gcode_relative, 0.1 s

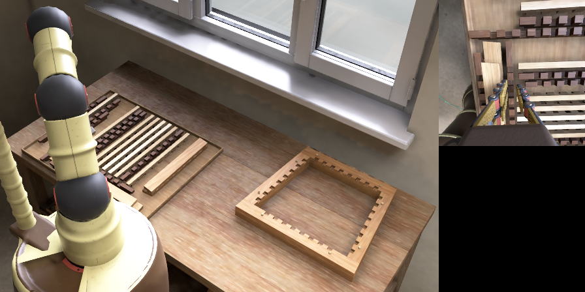R 362 434 39, 0 0 -100, 100 -1 0, 21. Base. Camera -485 -761 1388, 59 43 -68, 58 -81 0

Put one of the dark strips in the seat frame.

G91 G1 X0.0 Y0.0 Z0.0 A0.0 B0.0 C0.0 S21.0
